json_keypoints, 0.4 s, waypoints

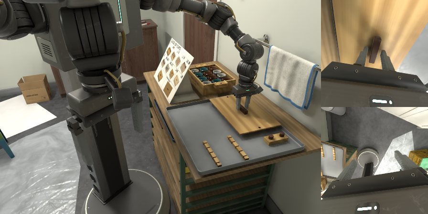R 544 -275 431, 0 0 -100, 0 -100 0, 110. L 426 539 61, 0 0 -100, -52 -85 0, 37. Base. Camera 863 -448 718, -62 58 -53, 71 70 -7
{"right": {"points": [543.9, -275.3, 550.5, 543.8, -210.3, 430.5, 543.8, -340.3, 430.5]}, "left": {"points": [425.5, 538.7, 181.0, 410.6, 514.2, 61.0, 440.6, 563.2, 61.0]}, "base": [0.0, 0.0, 0.000]}

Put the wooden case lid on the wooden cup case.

{"right": {"points": [543.9, -275.5, 550.4, 543.8, -210.5, 430.4, 543.8, -340.5, 430.5]}, "left": {"points": [425.8, 538.9, 171.3, 408.5, 510.2, 51.2, 443.7, 567.8, 51.3]}, "base": [0.0, 0.1, 0.000]}
